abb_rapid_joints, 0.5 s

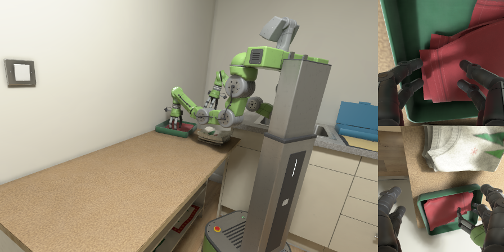R joints -24 3 90 33 117 165 11, 498 38 187, 4 22 -97, -56 81 16, 125, tips 18 -71 147, 18 70 147, -18 71 147, -18 -70 147. L joints 10 9 58 47 128 144 -116, 579 266 44, 6 -8 -99, 63 -77 10, 57, tips 18 36 147, 18 -36 147, -18 -37 147, -18 37 146. Torso joints 618. Base. Camera -631 944 466, 80 -53 -28, -52 -85 10
T_ROB_R: MoveAbsJ [-23.8,3.4,90.1,32.7,116.9,165.1,11.1], vmax, fine, tool0;
T_ROB_R: g_MoveTo 124.9;
T_ROB_R: Set_thumb [18.3,-70.6,146.8];
T_ROB_R: Set_index [18.4,70.3,146.9];
T_ROB_R: Set_middle [-18.4,70.6,146.5];
T_ROB_R: Set_ring [-18.4,-70.5,146.8];
T_ROB_L: MoveAbsJ [10.3,9.1,57.8,47.0,128.2,144.4,-116.4], vmax, fine, tool0;
T_ROB_L: g_MoveTo 56.5;
T_ROB_L: Set_thumb [18.3,36.3,146.7];
T_ROB_L: Set_index [18.4,-36.2,146.9];
T_ROB_L: Set_middle [-18.4,-37.1,146.5];
T_ROB_L: Set_ring [-18.4,36.7,146.5];
Set_torso [617.8];
Set_base [0.0,0.0,0.0];

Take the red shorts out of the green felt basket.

T_ROB_R: g_MoveTo 124.7;
T_ROB_R: Set_thumb [18.3,-70.5,146.9];
T_ROB_R: Set_index [18.4,70.2,147.0];
T_ROB_R: Set_middle [-18.4,70.5,146.6];
T_ROB_R: Set_ring [-18.4,-69.8,146.9];
T_ROB_L: MoveAbsJ [9.5,9.5,56.6,46.6,127.2,143.3,-115.1], vmax, fine, tool0;
T_ROB_L: g_MoveTo 56.2;
T_ROB_L: Set_thumb [18.3,36.0,146.7];
T_ROB_L: Set_index [18.4,-36.1,147.0];
T_ROB_L: Set_middle [-18.4,-35.9,146.5];
T_ROB_L: Set_ring [-18.4,37.1,146.4];
